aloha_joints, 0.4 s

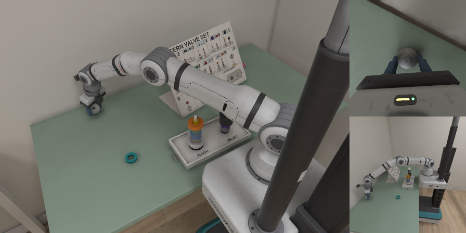R joints -32 72 45 0 47 1, 742 417 828, 24 14 -96, 51 -86 0, 53. Torso joints 520. Base. Camera -236 453 1627, 65 -29 -70, -47 -88 -7
[-0.551, 1.254, 0.793, -0.007, 0.817, 0.022, 0.48, 0.520, 0.000, 0.000, 0.000]

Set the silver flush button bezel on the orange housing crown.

[-0.540, 1.144, 0.927, 0.041, 0.790, -0.109, 0.39, 0.520, 0.000, 0.000, 0.000]
